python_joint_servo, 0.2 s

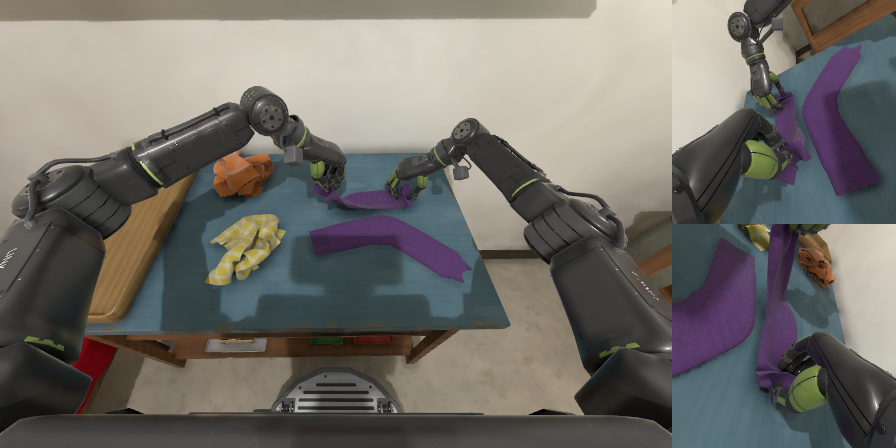R joints 69 27 -62 44 100 -74 -71, 613 -199 775, 0 0 -100, 21 98 0, 23, tips 16 33 122, 21 69 124, 4 73 124, -12 71 122, -28 73 109. L joints 80 28 -75 87 88 -63 -13, 525 18 888, -1 0 -100, -36 93 1, 0, tips 17 -47 121, 16 -59 126, 4 -52 124, -12 -50 122, -27 -52 110. Torso joints 329. Base. Head 0 51. Camera 99 0 1291, 62 0 -78, 0 -100 0
right.servo_j([1.201, 0.477, -1.089, 0.767, 1.737, -1.290, -1.243])
right.gripper.move(0.023)
right.move_thumb(0.016, 0.033, 0.122)
right.move_index(0.021, 0.069, 0.124)
right.move_middle(0.004, 0.073, 0.124)
right.move_ring(-0.012, 0.071, 0.122)
right.move_little(-0.028, 0.073, 0.109)
left.servo_j([1.394, 0.492, -1.315, 1.520, 1.543, -1.105, -0.225])
left.gripper.move(0.000)
left.move_thumb(0.017, -0.047, 0.121)
left.move_index(0.016, -0.059, 0.126)
left.move_middle(0.004, -0.052, 0.124)
left.move_ring(-0.012, -0.050, 0.122)
left.move_little(-0.027, -0.052, 0.110)
torso.move(0.329)
base.move(0.000, 0.000, 0.000)
head.move(0.002, 0.899)

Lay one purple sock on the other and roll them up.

right.servo_j([1.200, 0.474, -1.089, 0.766, 1.735, -1.288, -1.241])
right.gripper.move(0.015)
right.move_thumb(0.016, 0.037, 0.121)
right.move_index(0.021, 0.064, 0.123)
right.move_middle(0.004, 0.069, 0.124)
right.move_ring(-0.012, 0.068, 0.122)
right.move_little(-0.028, 0.069, 0.109)
left.move_thumb(0.019, -0.070, 0.109)
left.move_index(0.019, -0.038, 0.117)
left.move_middle(0.005, -0.047, 0.121)
head.move(0.002, 0.897)
